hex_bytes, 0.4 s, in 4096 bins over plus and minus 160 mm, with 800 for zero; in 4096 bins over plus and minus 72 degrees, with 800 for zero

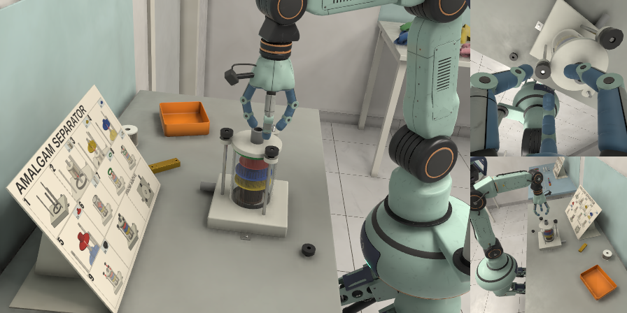R 96 426 860, 1 100 -1, 8 1 100, 46, tips 0 -31 146, 27 16 146, -27 16 147. Base. Camera 685, 4 51 86, 100 -7 0

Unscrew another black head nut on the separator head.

B079F37D0800801CF0ABF800800800800800800800800800800800800
